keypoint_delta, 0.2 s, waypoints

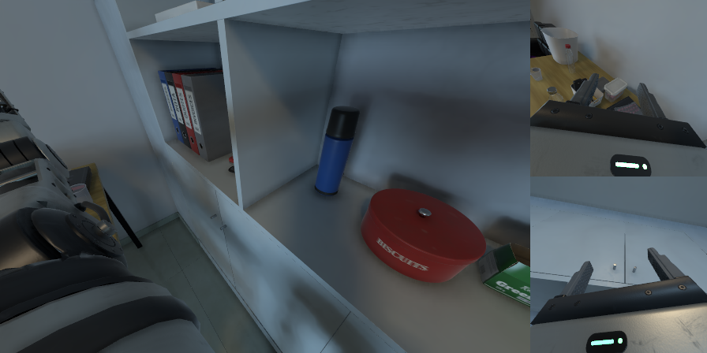R 361 -366 -316, 15 -97 17, 37 -10 -92, 97. L -802 61 427, -97 21 13, 14 0 99, 68. Base. Head 38 35. Camera 536, 0 57 82, 100 0 0

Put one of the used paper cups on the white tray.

L500500500500500500500500500
